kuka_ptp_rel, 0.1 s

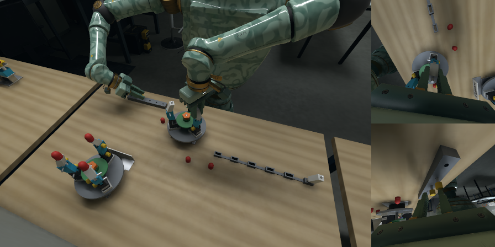R joints 59 75 -82 98 -84 89 -138, 314 -321 49, -36 61 -70, -86 -51 0, 25. L joints 117 6 -119 93 134 -76 158, 442 0 173, 0 0 -100, 87 -49 0, 19. Torso joints 363. Base. Camera 825 109 615, -58 -23 -79, -35 94 -2

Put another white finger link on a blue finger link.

R: PTP_REL {A1 -0.18, A2 0.14, A3 0.10, A4 0.36, A5 0.09, A6 -0.67, A7 0.15}
R: GRIP(0.5)
L: PTP_REL {A1 0.11, A2 -0.10, A3 -0.03, A4 0.11, A5 -0.01, A6 -0.01, A7 0.15}
L: GRIP(39.7)
